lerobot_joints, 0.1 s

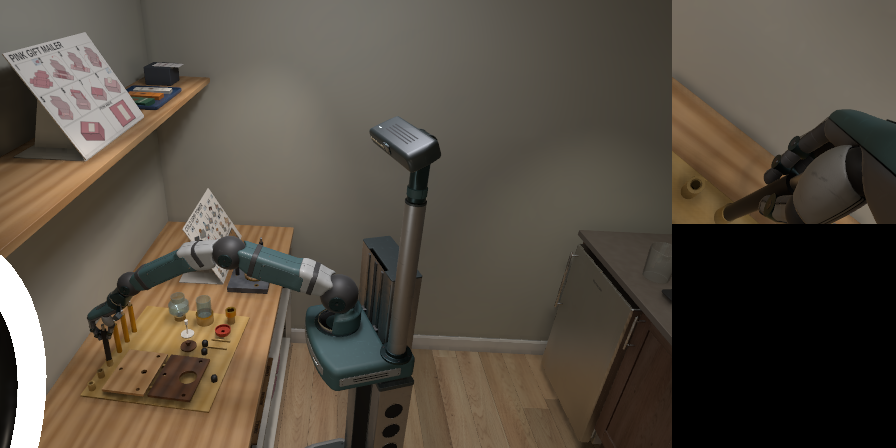R joints 23 66 55 22 0, 766 -289 138, 0 0 -100, 92 -40 0, 10, tips 15 32 124, 24 56 126, 6 58 125. Torso joints 706. Base. Camera 454 1134 1252, -28 -84 -47, -96 29 4
{"j1.pos": 23.4, "j2.pos": 65.8, "j3.pos": 54.9, "j4.pos": 22.1, "j5.pos": 0.0, "grip.pos": 10, "thumb_x.pos": 15.0, "thumb_y.pos": 32.4, "thumb_z.pos": 124.1, "index_x.pos": 24.0, "index_y.pos": 56.0, "index_z.pos": 125.5, "middle_x.pos": 6.3, "middle_y.pos": 58.1, "middle_z.pos": 125.5, "t1.pos": 706.3, "forward.pos": 0.0, "left.pos": 0.0, "turn_left.pos": 0.0}

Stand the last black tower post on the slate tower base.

{"j1.pos": 23.4, "j2.pos": 63.8, "j3.pos": 55.8, "j4.pos": 23.2, "j5.pos": -0.1, "grip.pos": 0, "thumb_x.pos": 16.1, "thumb_y.pos": 44.2, "thumb_z.pos": 120.9, "index_x.pos": 22.9, "index_y.pos": 49.6, "index_z.pos": 123.3, "middle_x.pos": 6.0, "middle_y.pos": 51.4, "middle_z.pos": 123.1, "t1.pos": 706.4, "forward.pos": 0.0, "left.pos": 0.0, "turn_left.pos": 0.0}
